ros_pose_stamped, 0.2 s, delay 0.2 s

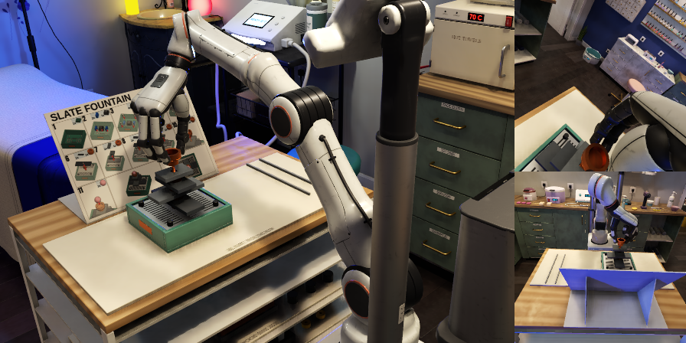R 625 72 206, -4 1 -100, -17 98 1, 36, tips 21 35 176, 34 93 178, 9 92 178, -14 61 79, -31 59 72. Base. Camera -447 727 740, 68 -59 -43, -67 -74 -5
pose: {position: {x: 0.6246, y: 0.0720, z: 0.2065}, orientation: {x: 0.087, y: -0.996, z: -0.005, w: 0.022}}
gripper: {position: 0.0361}
thumb: {thumb_x: 0.0215, thumb_y: 0.0348, thumb_z: 0.1764}
index: {index_x: 0.0336, index_y: 0.0927, index_z: 0.1782}
middle: {middle_x: 0.0091, middle_y: 0.0917, middle_z: 0.1779}
ring: {ring_x: -0.0143, ring_y: 0.0612, ring_z: 0.0790}
little: {little_x: -0.0314, little_y: 0.0591, little_z: 0.0718}
base: {forward: 0.0000, left: 0.0000, turn_left: 0.000}

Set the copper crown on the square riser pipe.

pose: {position: {x: 0.6222, y: 0.0718, z: 0.2017}, orientation: {x: 0.087, y: -0.996, z: -0.008, w: 0.031}}
gripper: {position: 0.0212}
thumb: {thumb_x: 0.0235, thumb_y: 0.0599, thumb_z: 0.1702}
index: {index_x: 0.0317, index_y: 0.0802, index_z: 0.1749}
middle: {middle_x: 0.0087, middle_y: 0.0792, middle_z: 0.1734}
ring: {ring_x: -0.0145, ring_y: 0.0615, ring_z: 0.0785}
little: {little_x: -0.0303, little_y: 0.0591, little_z: 0.0724}
